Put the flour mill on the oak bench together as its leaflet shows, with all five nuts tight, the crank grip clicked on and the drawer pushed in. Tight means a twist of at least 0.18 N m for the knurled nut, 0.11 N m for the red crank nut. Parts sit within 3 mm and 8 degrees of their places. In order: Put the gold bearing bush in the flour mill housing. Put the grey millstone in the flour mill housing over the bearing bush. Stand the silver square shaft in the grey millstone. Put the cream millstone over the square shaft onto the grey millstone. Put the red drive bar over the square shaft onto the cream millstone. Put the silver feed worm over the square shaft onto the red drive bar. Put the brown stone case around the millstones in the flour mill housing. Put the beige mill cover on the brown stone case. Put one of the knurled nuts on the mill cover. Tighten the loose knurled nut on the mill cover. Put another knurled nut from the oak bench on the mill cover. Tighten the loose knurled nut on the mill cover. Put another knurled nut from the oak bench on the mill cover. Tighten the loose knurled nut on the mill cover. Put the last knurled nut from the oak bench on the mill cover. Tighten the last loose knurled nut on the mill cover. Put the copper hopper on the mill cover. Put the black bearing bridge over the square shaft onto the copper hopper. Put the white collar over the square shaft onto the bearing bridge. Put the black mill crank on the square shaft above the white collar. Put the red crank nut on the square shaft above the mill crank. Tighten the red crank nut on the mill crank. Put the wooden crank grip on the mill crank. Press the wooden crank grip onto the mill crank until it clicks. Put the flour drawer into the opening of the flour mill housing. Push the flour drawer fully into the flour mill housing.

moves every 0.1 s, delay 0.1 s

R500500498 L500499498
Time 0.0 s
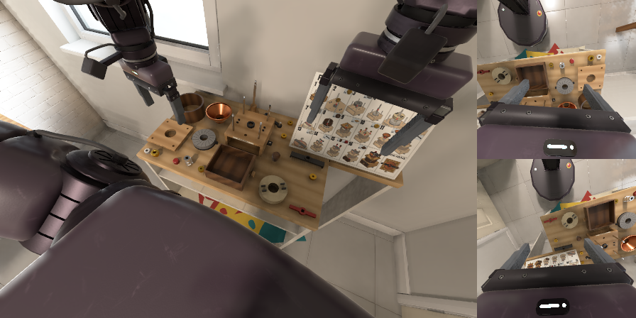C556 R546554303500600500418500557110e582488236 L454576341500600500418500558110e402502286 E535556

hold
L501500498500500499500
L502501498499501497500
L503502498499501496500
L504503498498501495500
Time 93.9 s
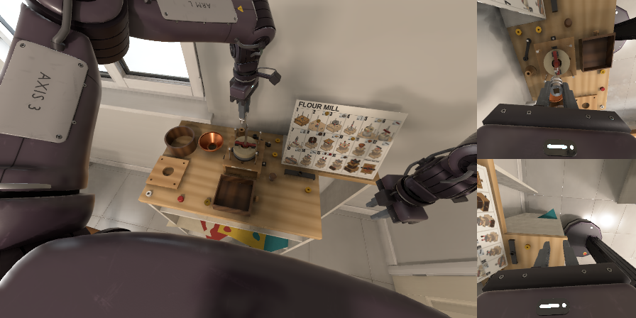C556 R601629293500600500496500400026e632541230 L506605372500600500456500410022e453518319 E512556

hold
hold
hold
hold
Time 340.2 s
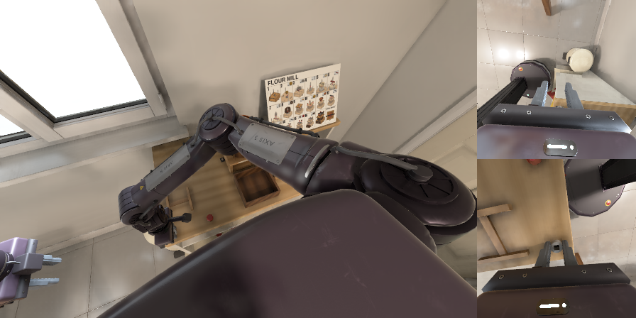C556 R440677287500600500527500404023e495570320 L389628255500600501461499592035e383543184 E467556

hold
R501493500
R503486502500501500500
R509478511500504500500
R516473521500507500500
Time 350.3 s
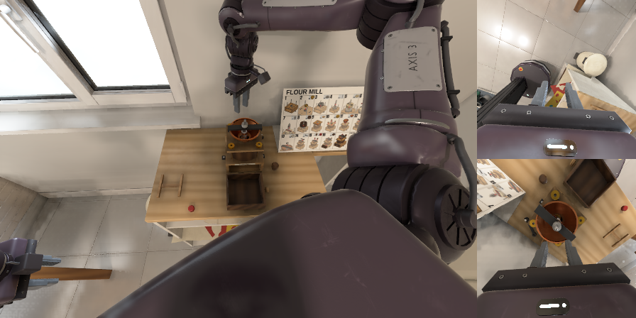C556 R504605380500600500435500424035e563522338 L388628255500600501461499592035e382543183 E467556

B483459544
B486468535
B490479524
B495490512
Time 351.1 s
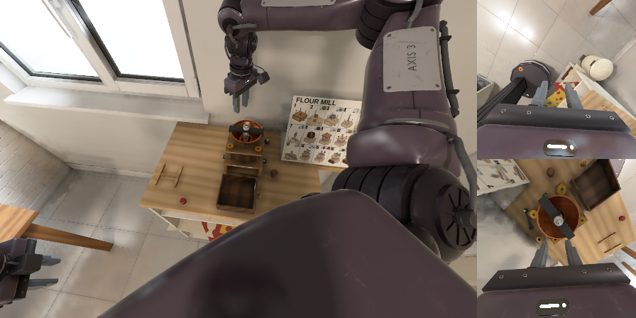C556 R504606380500600500435500424035e563522338 L388628255500600501461499592035e382543183 E467556

hold
hold
hold
hold
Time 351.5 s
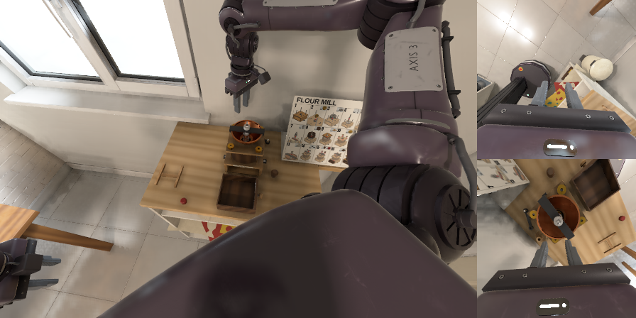C556 R504606380500600500435500424035e563522337 L389628254500600501461499592035e382543183 E467556

R500500500
R504502503
R509506507
R516513516500499500500
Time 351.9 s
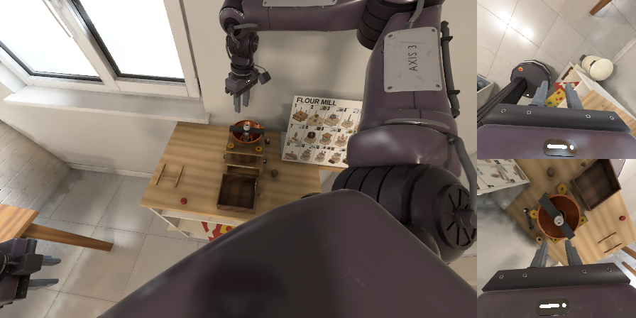C556 R505606381500600500435500424035e564522338 L389628255500600501461499592035e382543183 E467556

R521519524
R524524530500498501500
R527527531
R526530530501498500500
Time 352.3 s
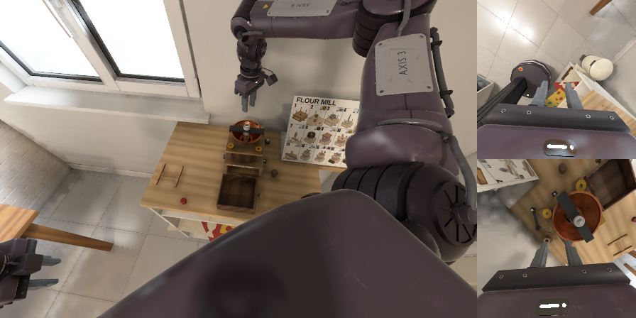C556 R513614391500600500437500422035e563526339 L389628255500600501461499592035e382543183 E467556

R523534527501497500500
R519538523501497500500e486529509
R516541519501497500500e487535508
R512545513e484536506
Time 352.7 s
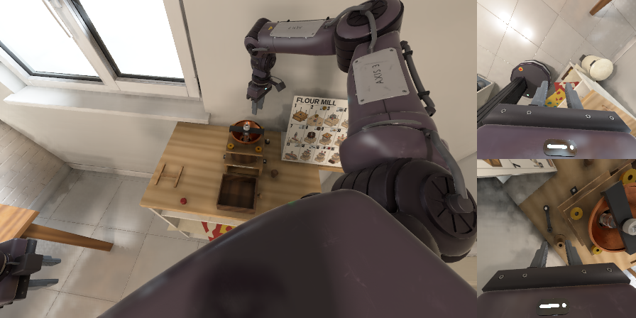C556 R523632405500600500440500420035e558540343 L389628254500600501461499592035e382544183 E467556

R508547508501498500500e484536504
R505546503501498500500e484536503
R502543499
R500536498
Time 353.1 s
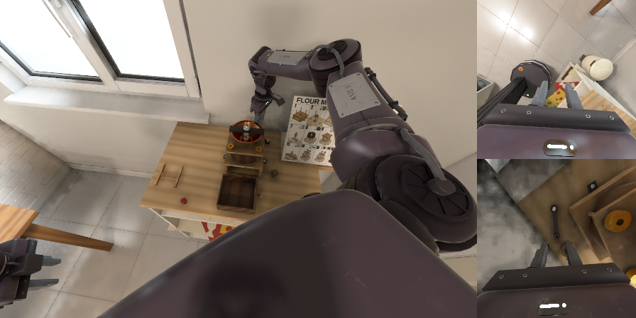C556 R527651408500600500443500418035e554552344 L389628254500600501461499592035e382543182 E467556

R500527498
R500517498
R501510498
R501504498
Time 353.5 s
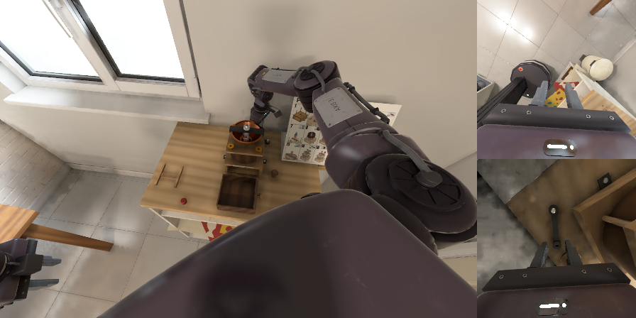C556 R526664408500600500443500418035e549561344 L389628254500600501461499592035e382543183 E467556

hold
hold
hold
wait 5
R500504498
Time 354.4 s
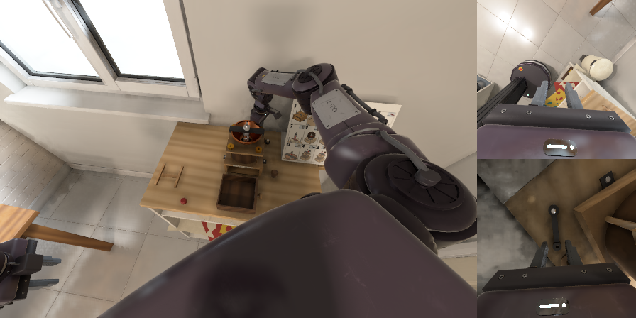C556 R526665408500600500443500418035e548562344 L389628254500600501461499592035e382543183 E467556

R500510498500499500500
R500516498
R501520499
R501519498
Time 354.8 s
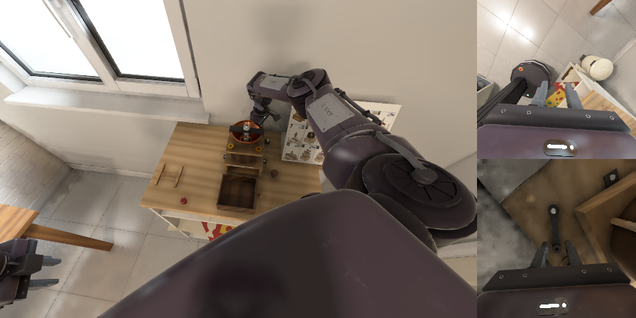C556 R526670409500600500443500418035e545565343 L389628254500600501461499592035e382543183 E467556

R500514498e483518494
R500508498e487513495
R501504497e491509496
R501501497e494506497
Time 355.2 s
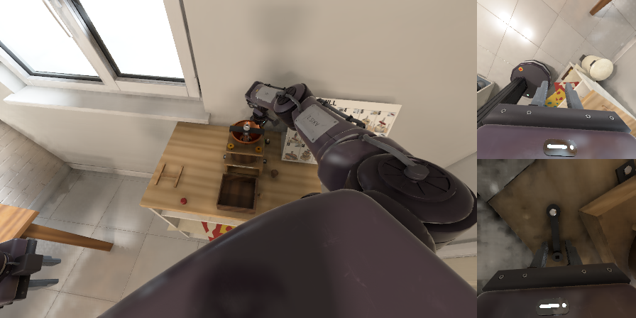C556 R526677409500600500443500418035e539573340 L389628254500600501461499592035e382543182 E467556

R502500497e496504498
Re497502499
R501499497500500500466
hold
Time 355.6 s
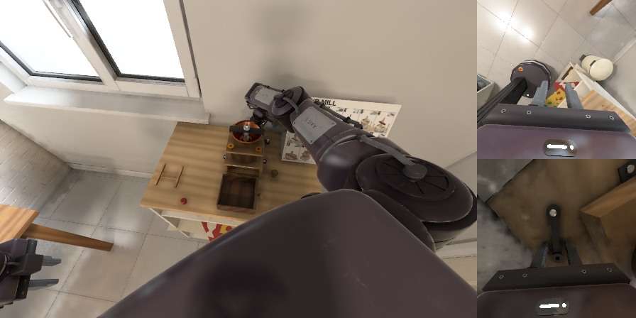C556 R526678409500600500443500418035e538574340 L389628254500600501461499592035e382543183 E467556

hold
hold
hold
R501498498
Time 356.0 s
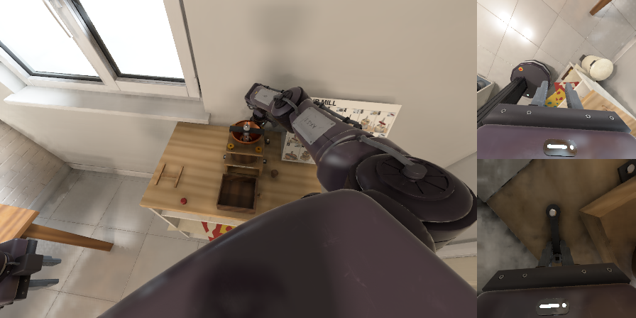C556 R526678409500600500443500418013e538574340 L389628254500600501461499592035e382543183 E467556

hold
R501498497
hold
hold
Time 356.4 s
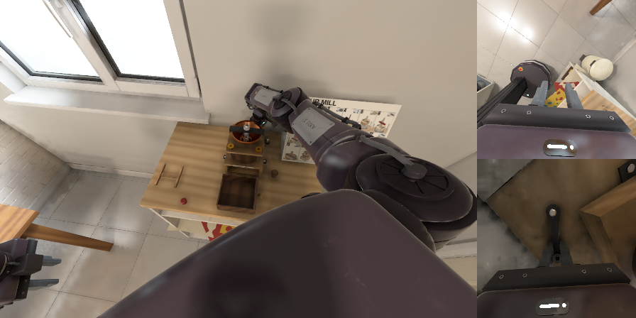C556 R526678409500600500443500418013e538574340 L389628254500600501461499592035e382543183 E467556

hold
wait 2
R501498496
hold
hold
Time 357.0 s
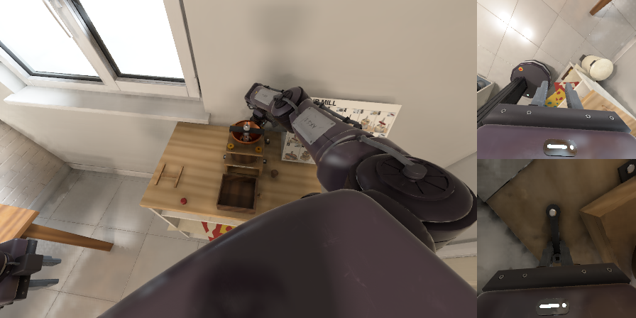C556 R526678409500600500443500418013e538573340 L389628254500600501461499592035e382543183 E467556

hold
R502492497
R502485497
R501476497
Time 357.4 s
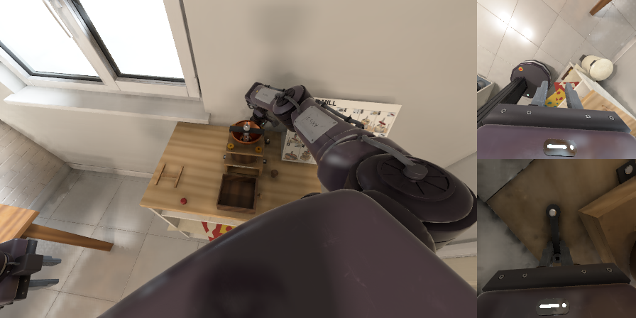C556 R526677408500600500443500418013e540572341 L389628254500600501461499592035e382543183 E467556

R501468496
R501463496499498500500
R500460494499496500500
R499455491500493500500e522469502
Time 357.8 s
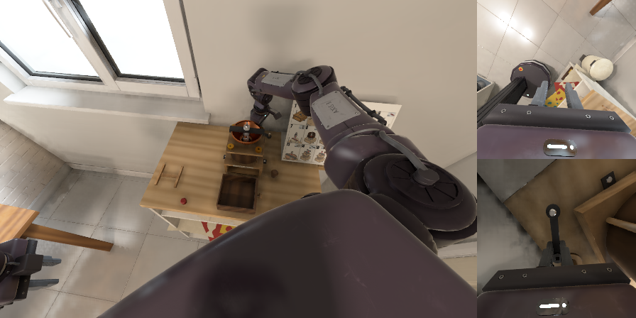C556 R526664408500600500444500417013e549561343 L389628254500600501461499592035e382543183 E467556

R498451488500490500500e521465499
R496450483499489500500
R495451480499489500500
R493454477500488500500
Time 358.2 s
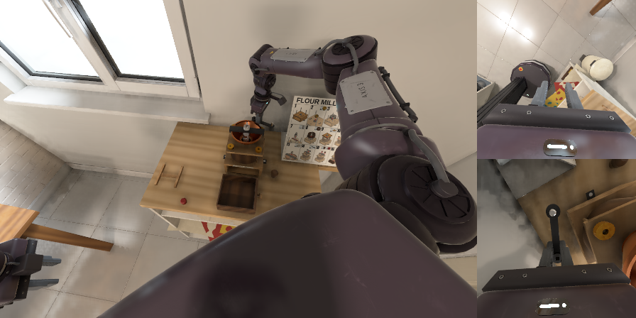C556 R525643403500600500456500410013e561546343 L389628254500600501461499592035e382543183 E467556

R492456474500488500500
R491456471499488500500e512479493
R491458470499489500500e509475492
R490461469499490500500e506475492
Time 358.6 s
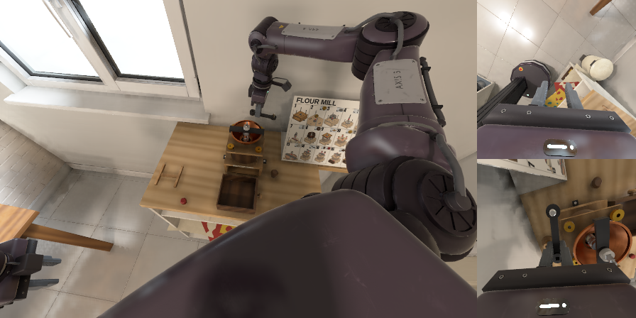C556 R521623393500600501474500404013e571536339 L389628254500600500461499592035e382543183 E467556

R491466470499492500500e504477492
R493481475499495500500
R495497481500497500500
R497506490500498500500
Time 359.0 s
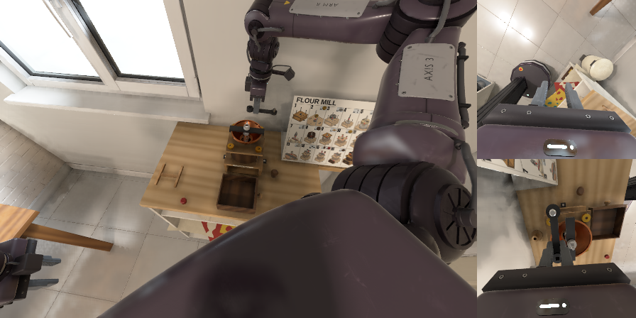C556 R518609381500600500486500401013e575527336 L389628255500600501461499592035e382543183 E467556

R499508497 L501499500
hold
R501501499
hold
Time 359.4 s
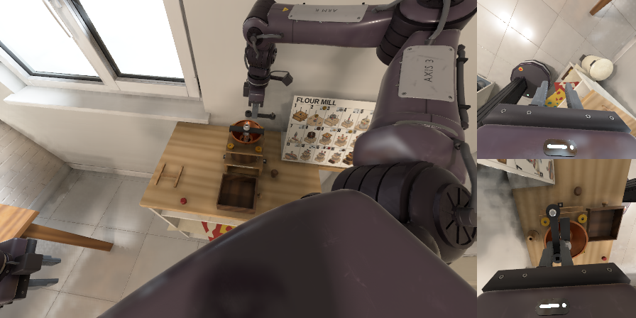C556 R517612378500600500488500401013e576528336 L388628255500600500461499592035e382543183 E467556

hold
hold
hold
R500500501
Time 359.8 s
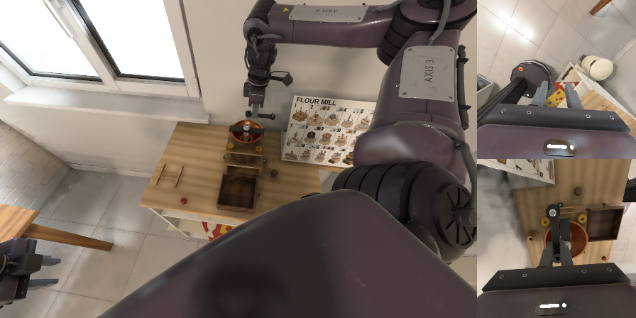C556 R517612378500600500487500401013e576528336 L388628255500600501461499592035e382543183 E467556

R500500501
hold
R501499499
R501499499
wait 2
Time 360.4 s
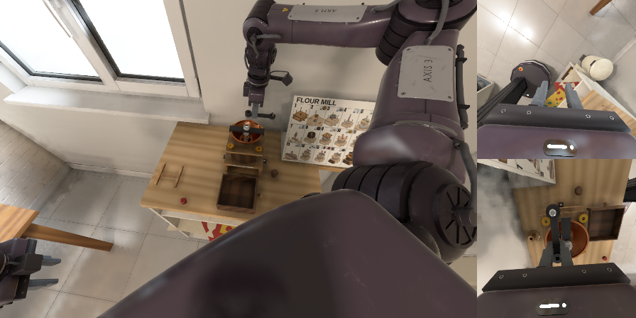C556 R516612379500600500487500401013e576528336 L389628255500600501461499592035e382543183 E467556

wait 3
R500500494
R499500488500499500500
R498500485
R498501484500499500500
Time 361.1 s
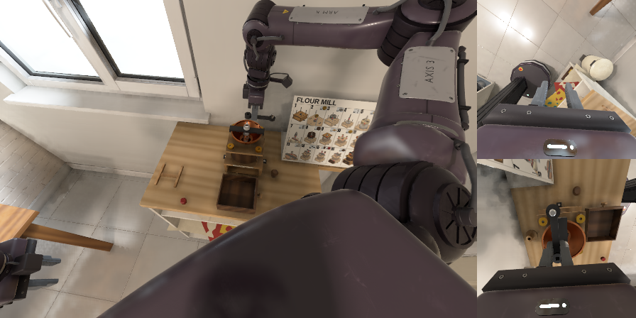C556 R516613375500600500488500401013e577529335 L389628255500600501461499592035e382543183 E467556

R499504488
R500506495
R501508499499500500500
R501508499
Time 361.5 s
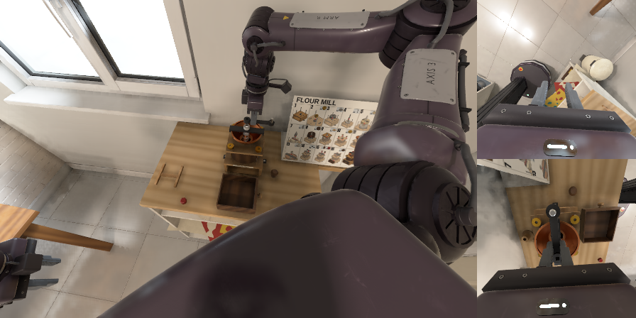C556 R515615372500600500489500401013e578530335 L388628255500600501461499592035e382543183 E467556

R501506499
R501504499
hold
hold
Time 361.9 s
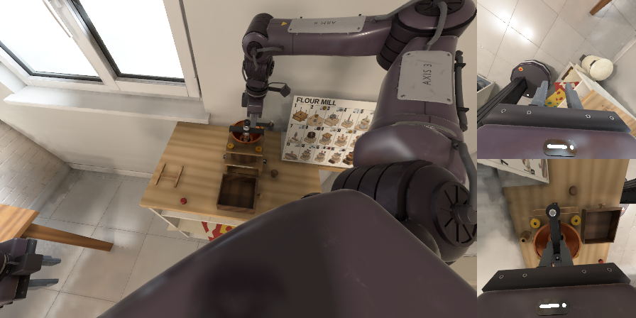C556 R515618372500600499489499401013e577531336 L389628255500600500461499592035e382543183 E467556

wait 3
R501502499
R501505499501501500500
R500505499
R500504499
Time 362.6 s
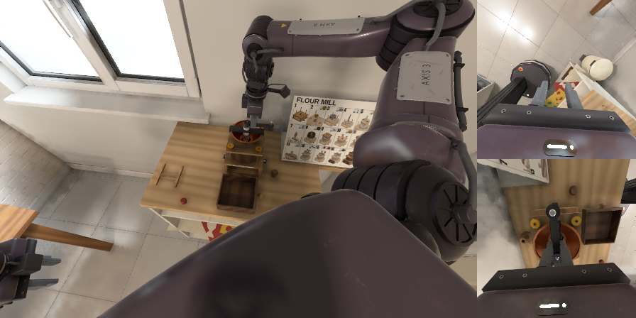C556 R515619372500600500488500401013e577531336 L389628255500600501461499592035e382543183 E467556

hold
R501500499
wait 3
R501500499500500500515
R501500499500500500511
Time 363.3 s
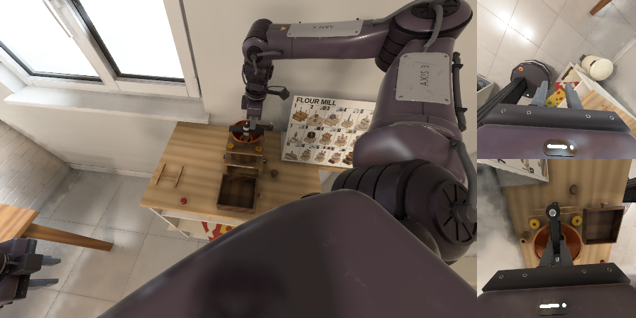C556 R515620372500600500488500401013e577532336 L388628255500600501461499592035e382543183 E467556

hold
hold
hold
hold
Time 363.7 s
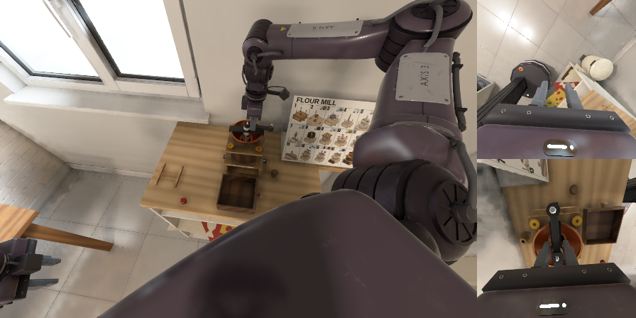C556 R515620372500600500488500401024e577532336 L388628255500600500461499592035e382543183 E467556

R501496499
R501490499
R501483499
R501477498500499500500e497489498
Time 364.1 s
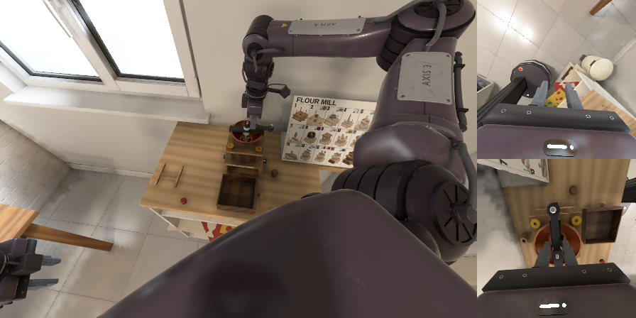C556 R515617372500600500488500401024e578531336 L389628255500600501461499592035e382543183 E467556

R500476495500494500500e497486497
R500480491500488500500e498485496
R500485488500485499500e499487496
R500487488500483500500e499491497
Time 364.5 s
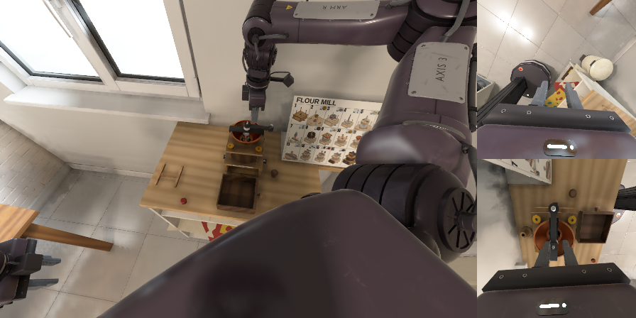C556 R515608370500600500501500400024e578526334 L389628255500600501461499592035e382543183 E467556

R500489488500483500500
R500490488500483500500
R500491488500483500500
R500491489500483500500e499490496
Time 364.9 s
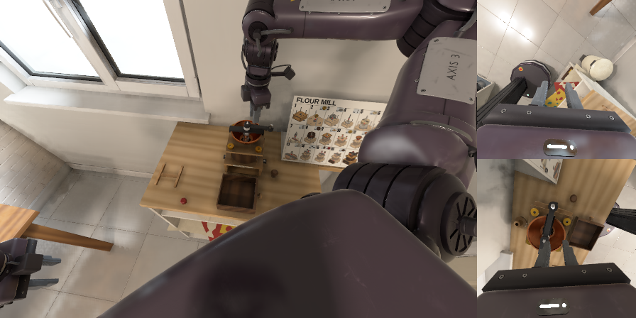C556 R515603364500600500530500405024e580523332 L388628255500600501461499592035e382543183 E467556

R500492488500483500500e498487495
R500492487500483500500e500491496
R500493486500483500500
R500495485500484500500
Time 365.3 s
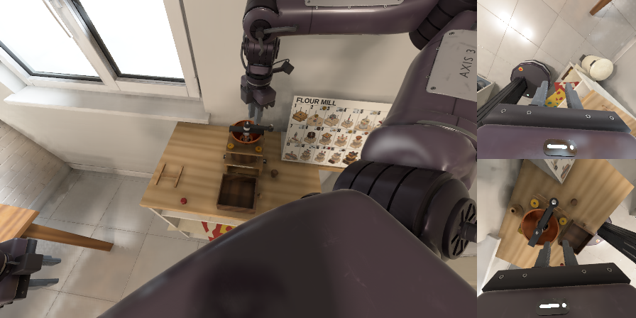C556 R514600360500600500552500414024e581520330 L389628255500600501461499592035e382543183 E467556

R500499487500487500500
R501504489499490500500
R501508492499493500500
R501509496500496500500
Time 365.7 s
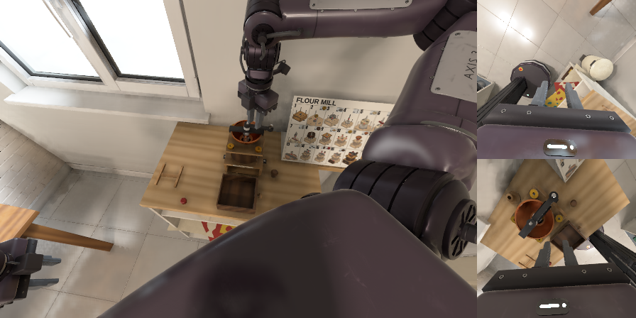C556 R514601354500600500568500426024e583520329 L388628255500600501461499592035e382543183 E467556

R501506498
R501502499
hold
hold
B499498497
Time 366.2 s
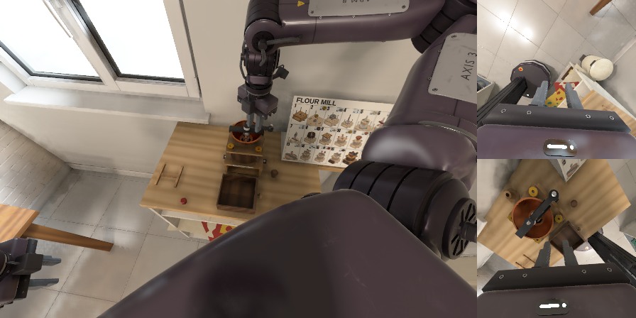C556 R514603354500600500569500427024e583521329 L388628255500600501461499592035e382543183 E467556

B496492487
B491484472
B486476458
B481469447
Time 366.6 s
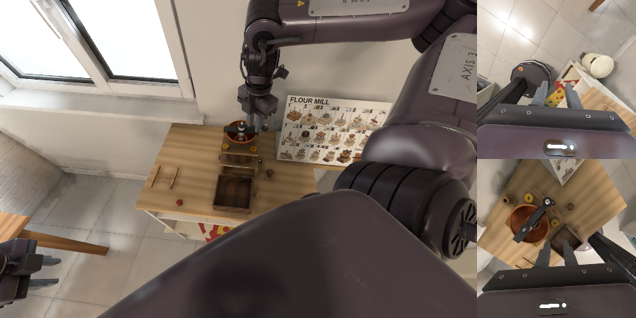C556 R515603354501600500569499427024e585521330 L390629255500600501461499592035e385543184 E467556

B478464439
B476462433
B475460430
B475460430
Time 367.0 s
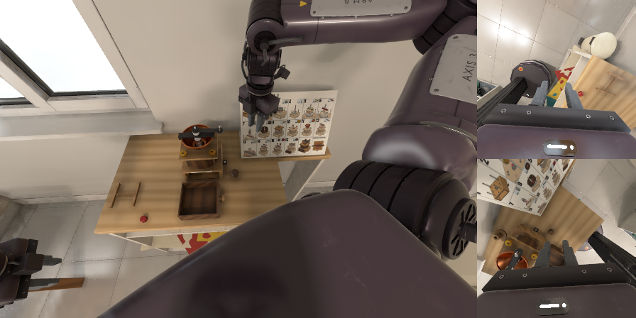C556 R515603354500600500568500427024e583521328 L389628254499600500461499592035e382543182 E467556

B476462433
B479466439
B482471449
B486477460
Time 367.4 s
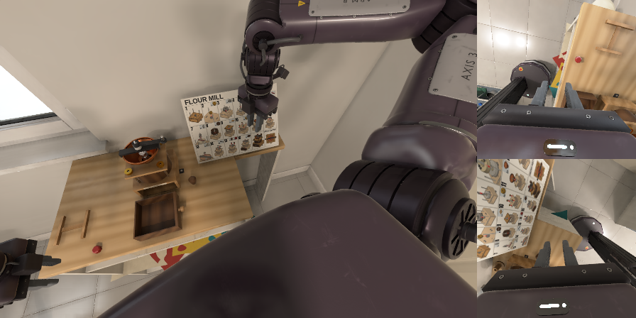C556 R514603354500600500569500427024e582521329 L388628254499600500461499592035e381543183 E467556

B491484473
B496493487
hold
hold
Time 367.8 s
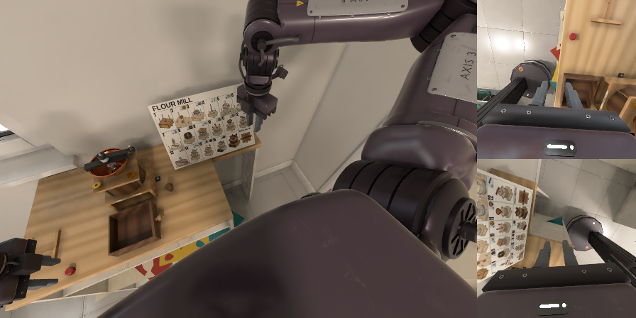C556 R513603354500600500569500427024e580521329 L387628254499600500461499592035e380543183 E467556

hold
hold
hold
hold
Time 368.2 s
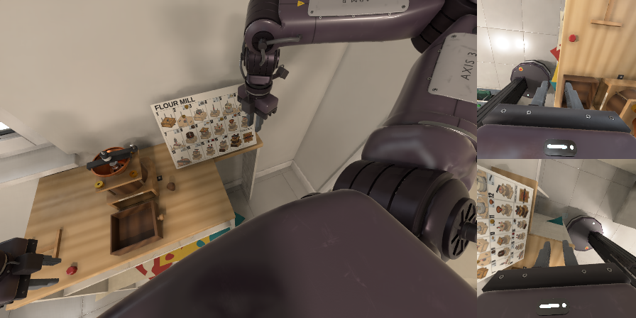C556 R514603354500600500569500427024e583521329 L389628255500600501461499592035e383543183 E467556

hold
hold
hold
E511500
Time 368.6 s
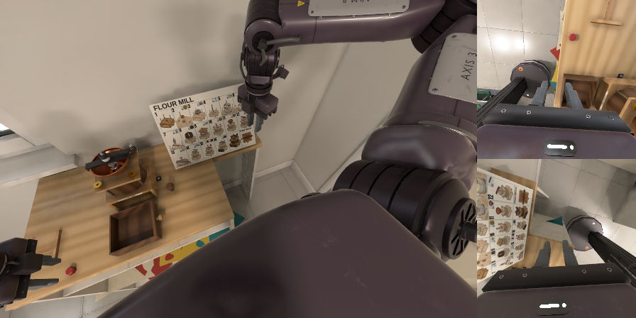C556 R514603354500600500569500427024e582521329 L388628255500600501461499592035e382543183 E467556

E536500
E570500
E601500
E623500
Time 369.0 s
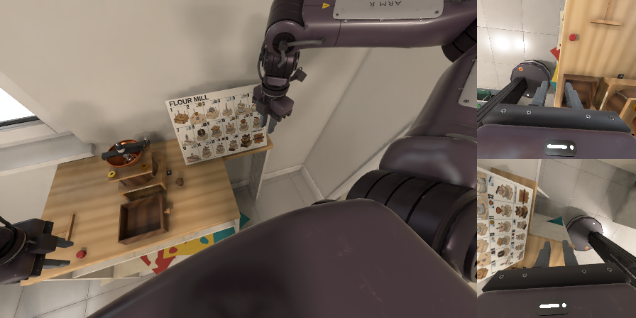C556 R536603350500600500554500416024e599521313 L394628275500600501479499598035e374543206 E478556

E631500
E624500
E602500
E568500
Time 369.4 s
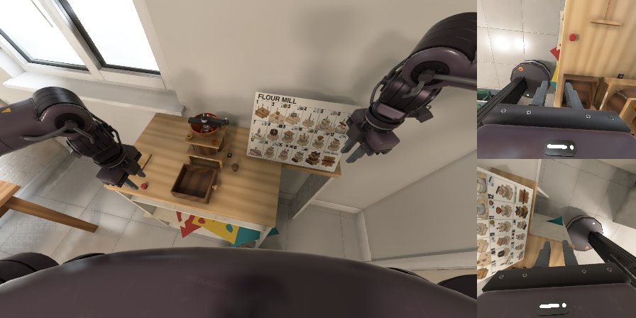C556 R591603314500600500501500400024e625521250 L431628326500600501533499594035e378543278 E510556

hold
hold
hold
hold
